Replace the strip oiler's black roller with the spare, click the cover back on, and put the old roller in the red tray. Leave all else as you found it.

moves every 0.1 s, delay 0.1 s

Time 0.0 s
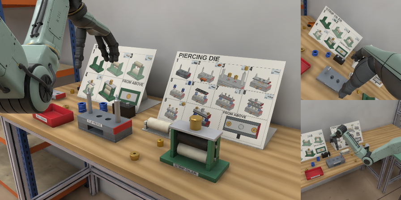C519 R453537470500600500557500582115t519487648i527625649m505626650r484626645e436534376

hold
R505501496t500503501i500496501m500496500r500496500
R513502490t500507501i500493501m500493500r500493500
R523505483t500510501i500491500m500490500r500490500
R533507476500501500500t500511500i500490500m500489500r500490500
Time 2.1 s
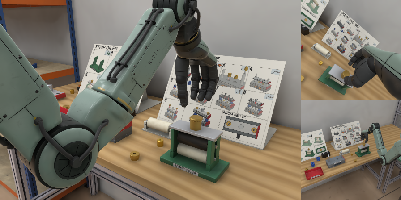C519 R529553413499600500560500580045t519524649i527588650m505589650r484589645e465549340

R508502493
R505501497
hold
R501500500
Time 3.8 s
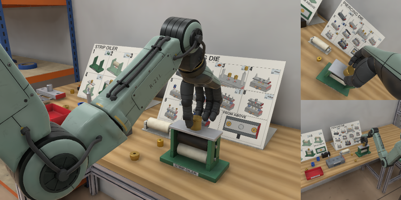C519 R532569415500600500560500580045t519524649i527588650m505588650r484589646e462551336

R500507499
R500502499
hold
hold
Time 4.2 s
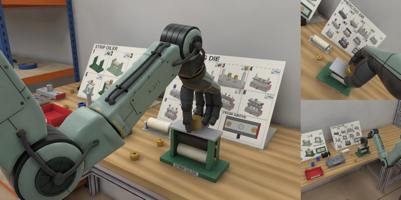C519 R532571414500600500560500580045t519524649i527588650m505588650r484589645e461551335

Rt500504500i500497500m500497500r500496500
Rt500508500i500493500m500493500r500493500
Rt500510500i500490500m500490500r500490500
Rt500511500i500489500m500489500r500489500
Rt500511500i500489500m500489500r500489500
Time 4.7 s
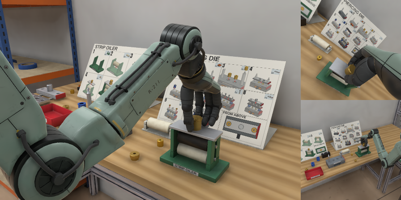C519 R532571415500600500560500580032t520531649i527582650m505582650r484583646e461551335

Rt500507498i500496498m500500499r500496500
Rt502523491i500487495m500497497
Rt504538483i499479491m500493495
Rt504535486i499479493
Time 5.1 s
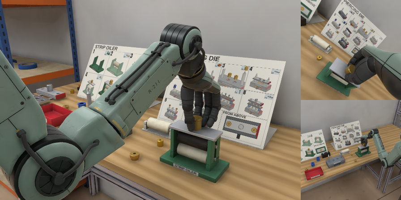C519 R532571414500600500560500580024t520535649i528579650m505577649r484574646e461551335

Rt504535485i499478492
R501499501t505538483i499475491m501491496
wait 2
R501493501
R501487501
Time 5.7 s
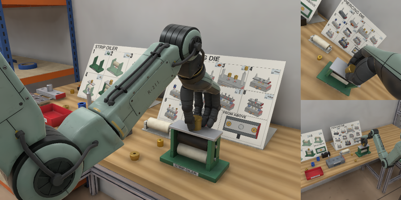C519 R531571414500600500560500580022t520537648i528579650m505577649r484575646e460552335

R501482501
R502480500
R507480494
R515480487
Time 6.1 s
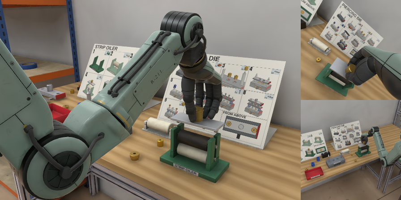C519 R532564414500600500560500580022t519538648i528580650m505578649r484575646e463550337

R526485479
R536492472
R540501468
R540508468
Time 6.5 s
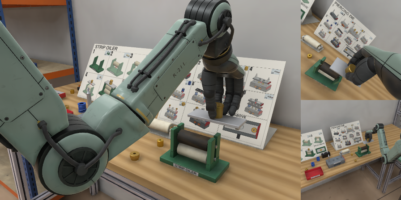C519 R545559404500600500560500580022t519538648i528580650m505578649r484575646e470548336

R537517470
R533526472
R528534477
R523540482
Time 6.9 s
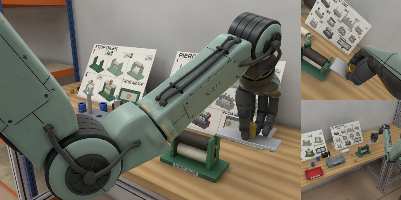C519 R561569391499600500560500580022t519538648i528580650m505578649r484575646e476547331

R515544487
R509543492
R503536496
R500528499
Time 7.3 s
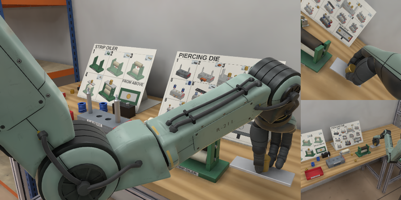C519 R568588386499600500560501580022t519538648i528580650m505578649r484575646e476547327

R500518500
R500510500
R499504500i499473490m501489496
hold
